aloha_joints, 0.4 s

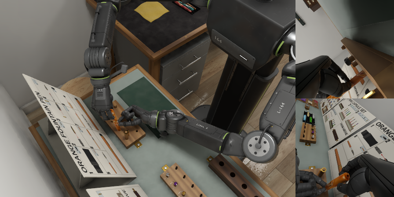R joints 97 40 -109 87 107 -41 -4, 579 -115 140, -13 7 -99, 69 72 -4, 10, tips 12 29 104, 20 54 106, 5 49 105, -9 33 54, -18 33 49. L joints 57 22 -95 90 -52 -24 29, 555 -103 68, 96 -25 -14, 26 97 0, 0, tips 13 -34 103, 14 -46 105, 6 -37 55, -9 -35 49, -18 -34 44. Torso joints 744. Base. Camera 791 344 917, -37 -45 -81, -78 63 0
[0.987, 0.376, -1.654, 1.578, -0.916, -0.420, 0.515, 0.00, 0.013, -0.034, 0.103, 0.014, -0.046, 0.105, 0.006, -0.037, 0.055, -0.009, -0.035, 0.049, -0.018, -0.034, 0.044, 1.694, 0.697, -1.907, 1.519, 1.869, -0.716, -0.074, 0.13, 0.012, 0.029, 0.104, 0.020, 0.054, 0.106, 0.005, 0.049, 0.105, -0.009, 0.033, 0.054, -0.018, 0.033, 0.049, 0.744, 0.000, 0.000, 0.000]

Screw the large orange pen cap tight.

[0.988, 0.374, -1.649, 1.567, -0.921, -0.414, 0.520, 0.00, 0.013, -0.038, 0.102, 0.015, -0.039, 0.103, 0.006, -0.038, 0.056, -0.009, -0.035, 0.049, -0.018, -0.034, 0.044, 1.583, 0.691, -1.757, 1.402, 2.056, -0.845, -0.522, 0.00, 0.014, 0.046, 0.098, 0.018, 0.042, 0.102, 0.005, 0.042, 0.102, -0.009, 0.034, 0.050, -0.017, 0.034, 0.045, 0.744, 0.000, 0.000, 0.000]
